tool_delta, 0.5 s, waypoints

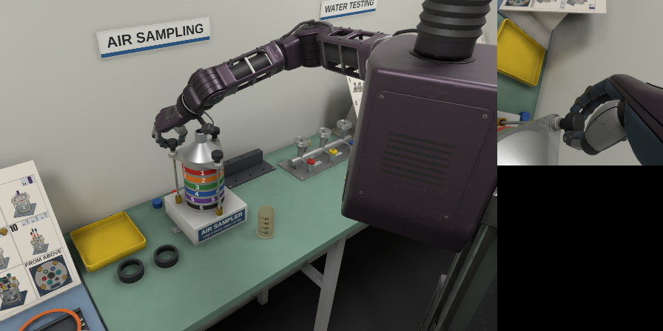R -184 456 811, -5 91 42, -99 0 -11, 21, tips 13 22 104, 20 55 105, 5 56 105, -9 35 47, -18 36 43. Base. Camera 1487, 1 54 84, 100 -1 0

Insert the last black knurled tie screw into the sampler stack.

R501500501500500500510t500493500i501506500m500506500r500499500l500500500
